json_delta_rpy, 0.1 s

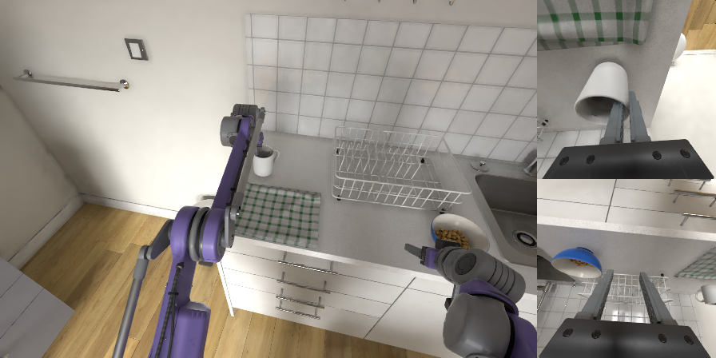R 462 -278 129, 67 0 -74, 0 100 0, 48. L 787 243 85, 36 2 -93, -5 100 0, 8. Camera 37 18 707, 71 16 -69, 22 -98 0

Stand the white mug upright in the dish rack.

{"left": {"position": {"x": -0.9, "y": -2.4, "z": 9.1}, "rotation": {"roll": 0.0, "pitch": -0.5, "yaw": 0.0}, "grip": 0.00}}
